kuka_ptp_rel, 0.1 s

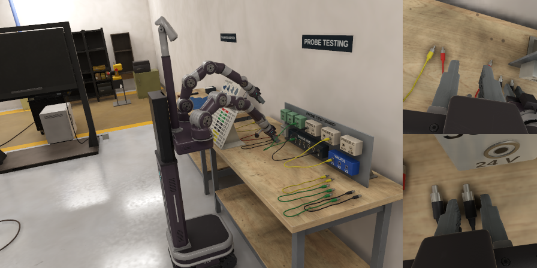R joints -22 58 41 36 -41 17 57, 651 6 18, 56 2 -83, 3 -100 0, 28. L joints -4 18 31 77 -23 15 29, 634 176 270, 64 6 -77, 9 -100 0, 28. Torso joints 741. Base. Camera -356 -1748 867, 24 90 -35, 95 -29 -10

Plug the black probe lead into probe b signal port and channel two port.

R: GRIP(3.9)
